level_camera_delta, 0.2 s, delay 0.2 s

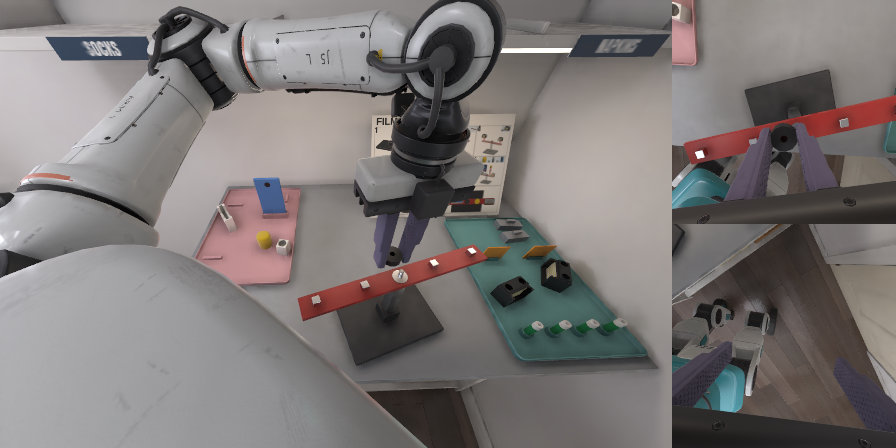R 337 251 -78, -11 99 -14, 80 0 -60, 128. L 89 286 215, 0 100 1, 97 0 24, 30. Base. Head 38 45. Camera 1359, 0 71 71, 100 0 0

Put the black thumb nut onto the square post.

R500500500500500500500 L523515492500500499494 B500500500
